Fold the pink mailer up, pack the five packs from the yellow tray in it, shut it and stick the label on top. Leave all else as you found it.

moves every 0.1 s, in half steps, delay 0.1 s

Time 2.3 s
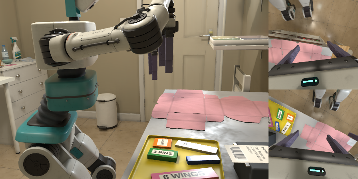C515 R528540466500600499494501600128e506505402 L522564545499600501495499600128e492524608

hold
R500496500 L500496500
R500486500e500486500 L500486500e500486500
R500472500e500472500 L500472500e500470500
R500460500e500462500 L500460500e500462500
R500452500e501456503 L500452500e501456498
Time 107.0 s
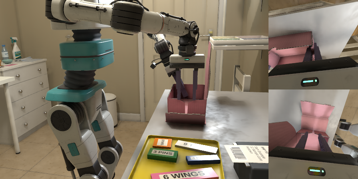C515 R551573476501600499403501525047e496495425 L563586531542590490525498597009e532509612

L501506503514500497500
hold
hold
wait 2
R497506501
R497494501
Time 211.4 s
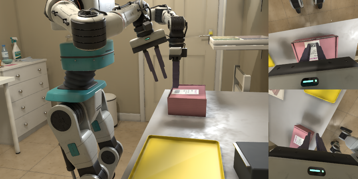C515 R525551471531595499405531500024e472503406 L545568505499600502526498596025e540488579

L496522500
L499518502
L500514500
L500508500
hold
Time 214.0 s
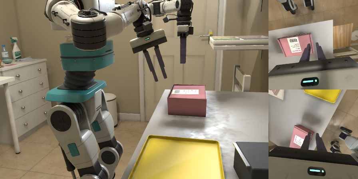C515 R525551471531595499405531500024e472503406 L559546536499600502526499596025e538477608

done
